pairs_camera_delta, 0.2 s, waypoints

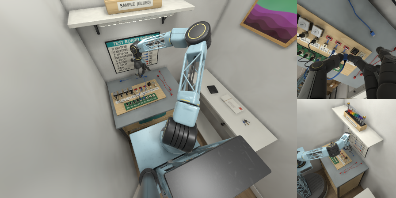R -73 -251 1020, 8 59 80, 60 -67 43, 9, tips 0 -20 176, 30 96 176, 0 12 178, -30 107 171. Base. Camera 900, 0 -54 -84

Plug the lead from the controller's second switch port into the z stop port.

position x=+3 y=+9 z=-1 rotation rx=-2.5 ry=+5.8 rz=+2.8 grip=-9 thumb thumb_x=+0 thumb_y=+13 thumb_z=-5 index index_x=+0 index_y=-2 index_z=+1 middle middle_x=+0 middle_y=-21 middle_z=-10 ring ring_x=+0 ring_y=+1 ring_z=-1 | base forward=+0 left=+0 turn_left=+0.0
